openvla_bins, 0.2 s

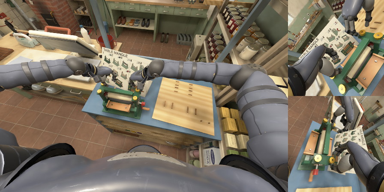R -42 -51 622, 0 52 85, -84 -46 28, 36, tips 15 21 125, 24 72 125, 7 72 125, -10 41 66, -22 39 59. L -208 -84 634, 0 52 85, -61 68 -41, 35, tips 15 -22 125, 24 -72 125, 7 -73 125, -9 -40 66, -21 -39 60. Base. Camera 747, 0 -52 -85

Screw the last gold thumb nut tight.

128 128 128 128 128 128 95 128 128 128 128 128 128 128 128 128 128 128 128 128 128 128 117 125 130 128 105 89 93 128 128 128 128 128 128 128 128 128 128 128 128 128 128 128 128 128 128
